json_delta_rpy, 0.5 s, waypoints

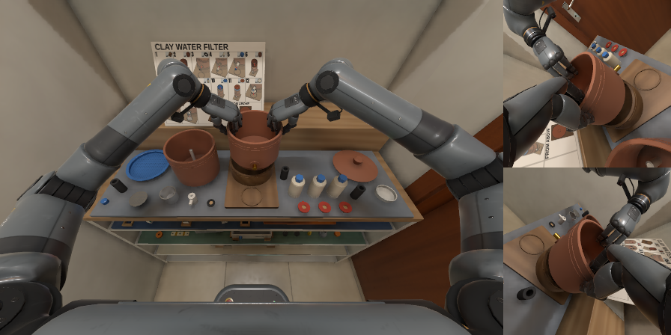R 590 -97 222, 25 0 -97, -1 100 0, 2, tips 17 37 123, 24 54 126, 6 56 125, -14 61 121. L 589 79 221, 26 0 -97, 0 100 -1, 2, tips 17 -39 123, 24 -57 125, 6 -58 125, -14 -63 121. Base. Head 0 50. Camera 130 1 581, 64 0 -77, 0 -100 0

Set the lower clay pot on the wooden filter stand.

{"right": {"position": {"x": -1.6, "y": 9.3, "z": -7.7}, "rotation": {"roll": 0.0, "pitch": -0.2, "yaw": -0.2}, "grip": 0.00, "thumb": {"thumb_x": 5.4, "thumb_y": 28.1, "thumb_z": -13.1}, "index": {"index_x": -1.9, "index_y": -21.9, "index_z": -9.8}, "middle": {"middle_x": 0.0, "middle_y": -9.3, "middle_z": -4.8}, "ring": {"ring_x": -0.2, "ring_y": -2.2, "ring_z": -0.5}}, "left": {"position": {"x": -1.5, "y": 10.8, "z": -8.3}, "rotation": {"roll": 0.1, "pitch": 0.0, "yaw": 0.3}, "grip": 0.00, "thumb": {"thumb_x": 5.6, "thumb_y": -28.1, "thumb_z": -13.0}, "index": {"index_x": -0.9, "index_y": 17.0, "index_z": -7.6}, "middle": {"middle_x": 0.0, "middle_y": 11.8, "middle_z": -5.8}, "ring": {"ring_x": -0.1, "ring_y": 2.9, "ring_z": -0.9}}, "head": {"pan": 0.2, "tilt": 0.0}}
